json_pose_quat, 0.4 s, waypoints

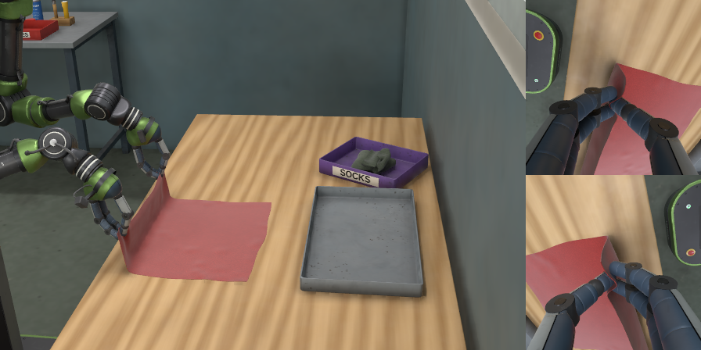R 417 -144 95, 25 0 -97, -95 21 -24, 0, tips 0 -6 146, 12 4 147, -12 3 148. L 414 165 96, 25 0 -97, 95 21 24, 0, tips 0 4 146, 12 -5 148, -12 -4 148. Base. Camera 979 -1461 877, -15 89 -43, 99 16 -3
{"right": {"position": [0.417, -0.144, 0.095], "rotation": [0.098, -0.624, 0.772, -0.077], "gripper": 0.000, "thumb": [0.000, -0.006, 0.146], "index": [0.012, 0.004, 0.147], "middle": [-0.012, 0.003, 0.148]}, "left": {"position": [0.414, 0.165, 0.096], "rotation": [0.097, 0.622, 0.773, 0.078], "gripper": 0.000, "thumb": [0.000, 0.004, 0.146], "index": [0.012, -0.005, 0.148], "middle": [-0.012, -0.004, 0.148]}, "base": [0.000, 0.000, 0.000]}

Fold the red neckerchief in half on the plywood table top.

{"right": {"position": [0.510, -0.145, 0.127], "rotation": [0.023, -0.628, 0.777, -0.019], "thumb": [0.000, 0.009, 0.139], "index": [0.012, -0.007, 0.142], "middle": [-0.012, -0.010, 0.142]}, "left": {"position": [0.507, 0.166, 0.127], "rotation": [0.022, 0.628, 0.777, 0.020], "thumb": [0.000, -0.011, 0.138], "index": [0.012, 0.007, 0.142], "middle": [-0.012, 0.008, 0.142]}}
